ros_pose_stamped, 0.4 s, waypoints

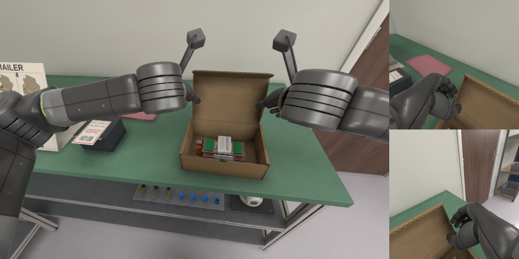R 554 -114 193, 57 41 -71, 59 -81 0, 22, tips 15 28 125, 21 67 125, 4 64 125, -13 65 122, -27 67 109. L 560 88 194, 54 -45 -71, -64 -77 0, 22, tips 15 -28 125, 21 -67 125, 4 -64 125, -12 -65 121, -28 -67 109. Base. Head 9 34. Camera 165 14 447, 71 13 -69, 15 -99 -3
right_pose: {position: {x: 0.5542, y: -0.1139, z: 0.1934}, orientation: {x: -0.879, y: -0.287, z: -0.363, w: 0.118}}
right_gripper: {position: 0.0224}
right_thumb: {thumb_x: 0.0153, thumb_y: 0.0283, thumb_z: 0.1246}
right_index: {index_x: 0.0207, index_y: 0.0669, index_z: 0.1250}
right_middle: {middle_x: 0.0042, middle_y: 0.0644, middle_z: 0.1253}
right_ring: {ring_x: -0.0126, ring_y: 0.0649, ring_z: 0.1215}
right_little: {little_x: -0.0274, little_y: 0.0672, little_z: 0.1092}
left_pose: {position: {x: 0.5596, y: 0.0876, z: 0.1941}, orientation: {x: 0.869, y: -0.314, z: 0.360, w: 0.130}}
left_gripper: {position: 0.0225}
left_thumb: {thumb_x: 0.0150, thumb_y: -0.0284, thumb_z: 0.1246}
left_index: {index_x: 0.0209, index_y: -0.0674, index_z: 0.1248}
left_middle: {middle_x: 0.0042, middle_y: -0.0642, middle_z: 0.1254}
left_ring: {ring_x: -0.0124, ring_y: -0.0645, ring_z: 0.1214}
left_little: {little_x: -0.0277, little_y: -0.0669, little_z: 0.1090}
base: {forward: 0.0000, left: 0.0000, turn_left: 0.000}
head: {pan: 0.158, tilt: 0.592}

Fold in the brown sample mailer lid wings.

right_pose: {position: {x: 0.5357, y: -0.1598, z: 0.2333}, orientation: {x: -0.861, y: -0.376, z: -0.322, w: 0.115}}
right_gripper: {position: 0.0355}
right_thumb: {thumb_x: 0.0153, thumb_y: 0.0203, thumb_z: 0.1244}
right_index: {index_x: 0.0205, index_y: 0.0754, index_z: 0.1245}
right_middle: {middle_x: 0.0042, middle_y: 0.0729, middle_z: 0.1250}
right_ring: {ring_x: -0.0127, ring_y: 0.0739, ring_z: 0.1217}
right_little: {little_x: -0.0274, little_y: 0.0758, little_z: 0.1092}
left_pose: {position: {x: 0.5439, y: 0.1354, z: 0.2335}, orientation: {x: 0.849, y: -0.401, z: 0.321, w: 0.127}}
left_gripper: {position: 0.0357}
left_thumb: {thumb_x: 0.0151, thumb_y: -0.0204, thumb_z: 0.1245}
left_index: {index_x: 0.0203, index_y: -0.0757, index_z: 0.1243}
left_middle: {middle_x: 0.0042, middle_y: -0.0732, middle_z: 0.1252}
left_ring: {ring_x: -0.0125, ring_y: -0.0737, ring_z: 0.1216}
left_little: {little_x: -0.0273, little_y: -0.0755, little_z: 0.1090}
base: {forward: 0.0000, left: 0.0001, turn_left: 0.000}
